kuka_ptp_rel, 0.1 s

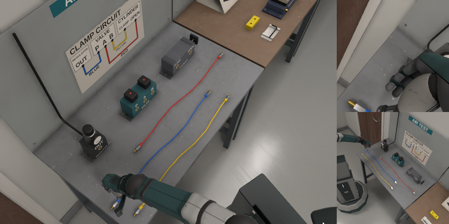R joints 68 -5 128 19 7, 247 -402 78, 8 2 -100, 29 -96 0, 27, tips 15 26 124, 21 68 125, 4 68 125. Torso joints 482. Base. Camera 286 31 1238, -29 -45 -85, -83 55 -1

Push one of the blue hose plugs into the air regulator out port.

GRIP(26.5)
